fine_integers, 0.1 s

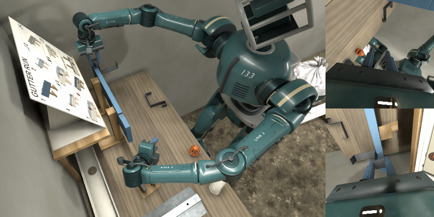R 553 -442 305, 0 -3 -100, 100 0 0, 28. L 485 36 220, -65 -55 -52, -33 -41 85, 30. Base. Camera 667 425 1043, -29 -52 -80, -88 48 0
55324,-44162,30478,22052,22105,-258,2800,48543,3567,22024,20152,-8149,-5592,2988,0,0,0

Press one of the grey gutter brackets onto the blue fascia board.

55732,-44482,29865,21342,21393,-1560,41,48544,3578,21986,20143,-8160,-5596,2988,0,0,1
